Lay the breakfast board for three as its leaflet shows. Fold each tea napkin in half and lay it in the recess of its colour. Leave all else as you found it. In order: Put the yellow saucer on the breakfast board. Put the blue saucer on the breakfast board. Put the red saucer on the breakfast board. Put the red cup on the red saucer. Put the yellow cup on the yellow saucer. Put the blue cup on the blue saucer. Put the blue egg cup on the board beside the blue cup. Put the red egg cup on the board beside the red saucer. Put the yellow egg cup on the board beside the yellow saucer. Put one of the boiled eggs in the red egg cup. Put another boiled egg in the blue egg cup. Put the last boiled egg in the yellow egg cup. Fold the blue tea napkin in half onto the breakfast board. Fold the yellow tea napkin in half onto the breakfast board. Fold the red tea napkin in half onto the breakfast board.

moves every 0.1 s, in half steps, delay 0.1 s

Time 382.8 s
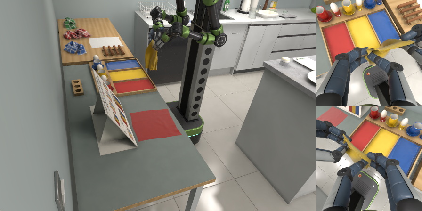C537 R500657660464571440414500551000t500493646i512503647m488505648e565641760 L506661639436577507512500599000t500504641i512494644m488492645e619638645

hold
R501502502 L500506500
R503506501 L502510499
R505514502 L504516500
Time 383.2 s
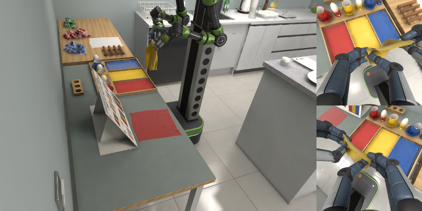C537 R500657660464571440414500551000t500493646i512503647m488505648e565641760 L506662639436577507512500599000t500504641i512494644m488492645e619638645

R508522503 L504522500
R508530503 L506528499
R507536501 L506532499
R501536497 L504534498
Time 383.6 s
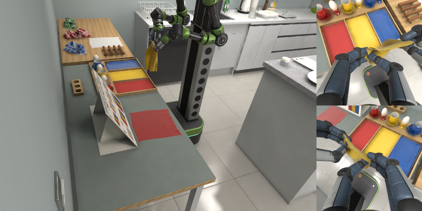C537 R501660660464571440414500551000t500493646i512503647m488505648e566640762 L507664639436577507512500599000t500504641i512494644m488492645e620637645

R494536496 L498536496499498498500
R482530493 L488532492
R472524490501502497500 L478530490501496497500
R464520487 L470526487501496497500
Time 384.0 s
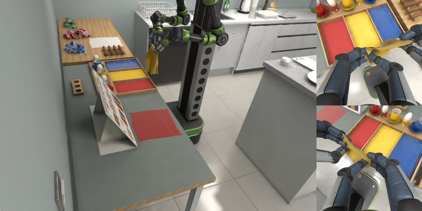C537 R500667660464571440414500551000t500493646i512503647m488505648e566640761 L506670639437577507511500599000t500504641i512494644m488492645e620637645

R461520484504500498500 L466526486500496496500
R458520483 L463524485498496496500
R456520484504500498500 L463522485498496496500
R454518485 L461524484500494496500
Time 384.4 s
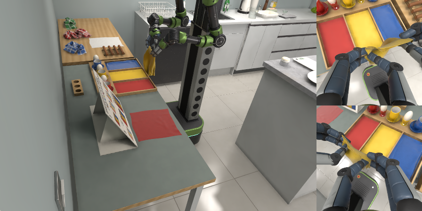C537 R494670657464572441414500551000t500493646i512503647m488505648e561643755 L501675637438578506509500600000t500504641i512494644m488492645e615640643

R452518486504500498500 L461524484500494496500
R454522485504500498500 L460526482502494495500
R455524482504502498500 L458526483499496494500
R455526482506502498500 L457526481501496493500
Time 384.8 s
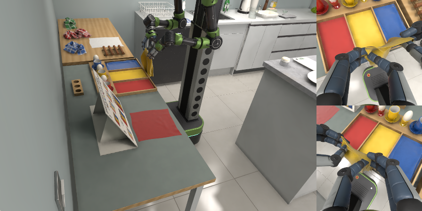C537 R487673655465574442414500551000t500493646i512503647m488505648e557645750 L496678635440580504506500600000t500504641i512494644m488492645e610642641

R453528483506502498500 L457528481501494491500
R451528482506502498500 L457528481502494490500
R448530481506502499500 L457528481502494490500
R450530480506502499500 L457528481503496492500
